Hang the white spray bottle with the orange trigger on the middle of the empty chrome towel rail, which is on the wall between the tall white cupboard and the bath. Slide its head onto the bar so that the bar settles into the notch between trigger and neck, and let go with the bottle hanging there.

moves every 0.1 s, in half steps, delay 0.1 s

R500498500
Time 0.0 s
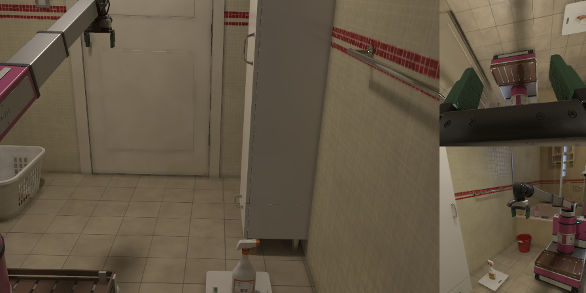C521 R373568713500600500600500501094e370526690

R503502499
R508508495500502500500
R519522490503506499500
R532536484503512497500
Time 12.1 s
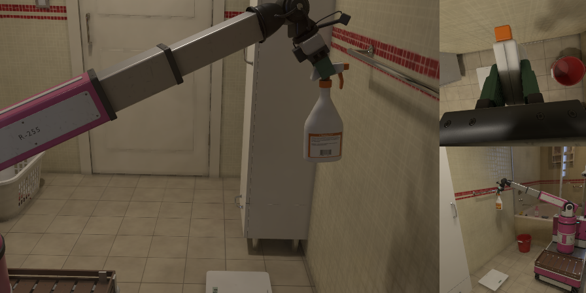C521 R573550524558581501501500400024e523520516

R531412486
R526430493500500494500
R518450498500500494500
R510466502
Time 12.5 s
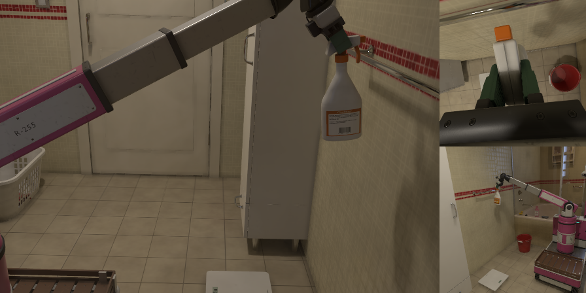C521 R579536521562579501501500400024e527508514

R501480503
hold
R497492501501500496500
hold
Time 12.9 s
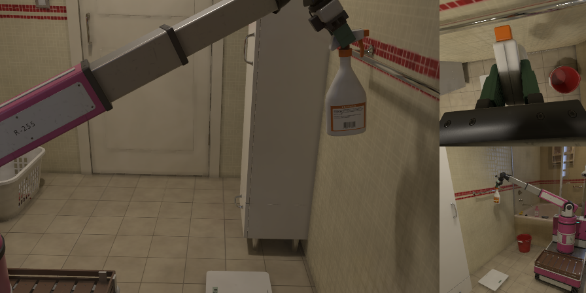C521 R580535521562578501501501400024e528507514

hold
hold
R497492501499500497500
R499492502
R506492502
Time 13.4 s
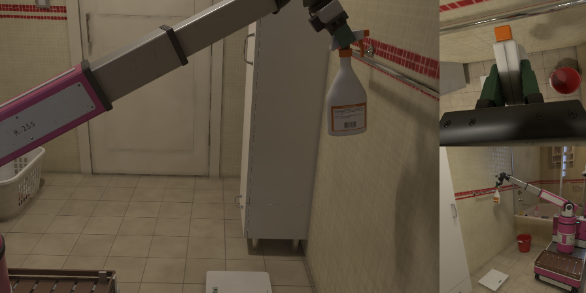C521 R580535521563578501501500400024e528507514

R518492503
R533494502
R546494502
R557494502499500497500
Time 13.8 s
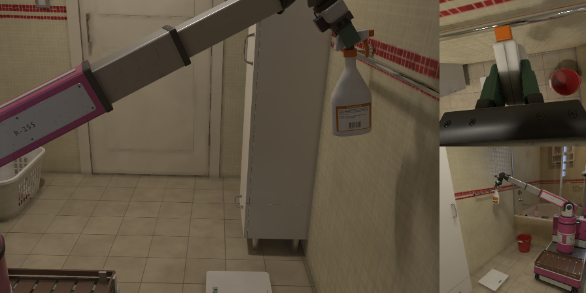C521 R585535522563578501501500400024e534507515

R555494501
R547498500499502497500
R530506500
R517516500
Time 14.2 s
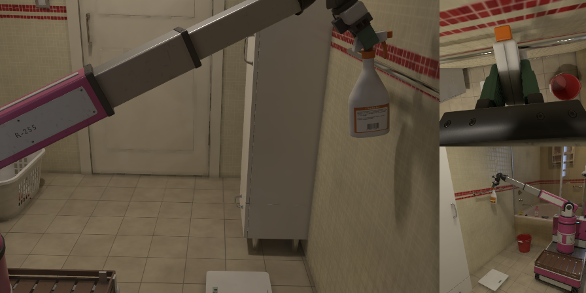C521 R596536522563578500500500400024e544508515

R508522501
R504522501
R501520503
R500518500
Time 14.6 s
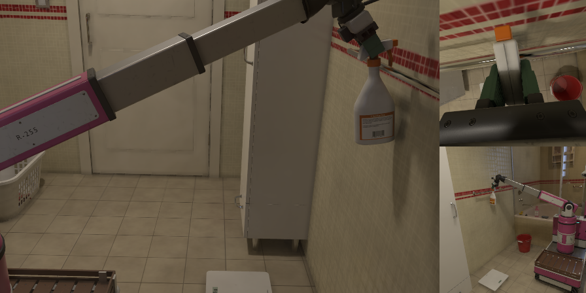C521 R599542522563578500500500400024e546514515

R500514500
R499510502
R499504502
hold
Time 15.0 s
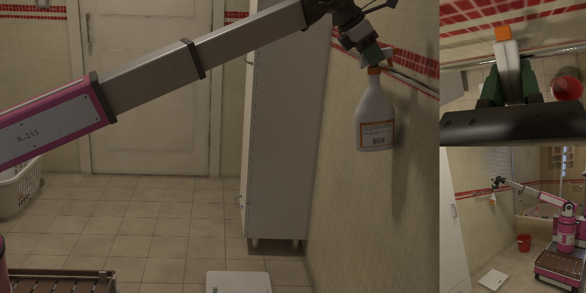C521 R600546522564577500500500400024e546517515

hold
R497494501501500498500
hold
hold
hold
R496492500
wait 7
R497496501500500500532
hold
